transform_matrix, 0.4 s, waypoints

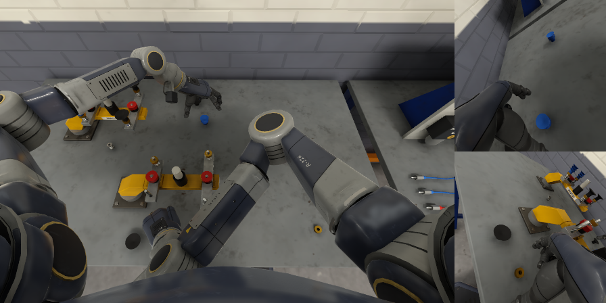R 168 164 39, 0 0 -100, 76 65 0, 70, tips 15 -11 123, 15 105 124, 6 44 74, -10 40 66, -22 39 59. L 564 86 75, 0 -1 -100, -34 94 -1, 96, tips 16 13 123, 24 -105 125, 6 -106 126, -10 -40 66, -22 -39 60. Base. Head 0 60. Camera 100 2 595, 50 0 -87, 0 -100 0
right matrix: -0.646 0.764 0.000 0.168 0.764 0.646 0.000 0.164 0.000 0.000 -1.000 0.039; gripper: 0.070; thumb: 0.015 -0.011 0.123; index: 0.015 0.105 0.124; middle: 0.006 0.044 0.074; ring: -0.010 0.040 0.066; little: -0.022 0.039 0.059
left matrix: -0.940 -0.340 -0.001 0.564 -0.340 0.940 -0.006 0.086 0.003 -0.006 -1.000 0.075; gripper: 0.096; thumb: 0.016 0.013 0.123; index: 0.024 -0.105 0.125; middle: 0.006 -0.106 0.126; ring: -0.010 -0.040 0.066; little: -0.022 -0.039 0.060
base: 0.000 0.000 0.000
head: 0.000 1.048

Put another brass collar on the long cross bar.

right matrix: -0.647 0.762 0.001 0.168 0.762 0.647 0.001 0.164 0.000 0.002 -1.000 0.031; gripper: 0.039; thumb: 0.015 0.013 0.110; index: 0.015 0.085 0.117; ring: -0.010 0.041 0.065; little: -0.021 0.039 0.059
left matrix: -0.941 -0.340 -0.001 0.564 -0.340 0.940 -0.006 0.086 0.003 -0.005 -1.000 0.075; thumb: 0.015 0.013 0.123; middle: 0.006 -0.106 0.125; ring: -0.010 -0.041 0.066; little: -0.021 -0.039 0.060
